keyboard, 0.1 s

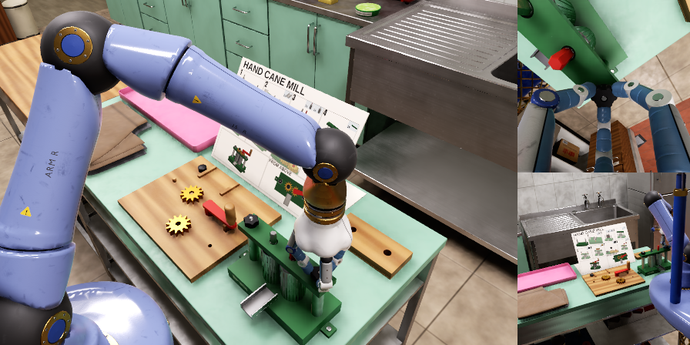R 74 581 422, 0 100 0, 89 0 -46, 22, tips 0 -19 146, 17 9 146, -16 10 146. Base. Camera 720, -3 64 77, 100 5 0

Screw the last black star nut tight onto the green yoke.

> e12 x15 thumb 0 1 -1
